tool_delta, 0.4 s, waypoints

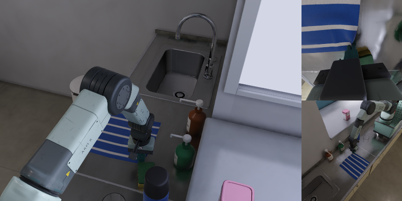R -17 931 721, 0 100 0, 99 0 -13, 2. Camera 945, 1 65 76, 100 -2 0

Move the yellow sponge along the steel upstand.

R507457427500500511498
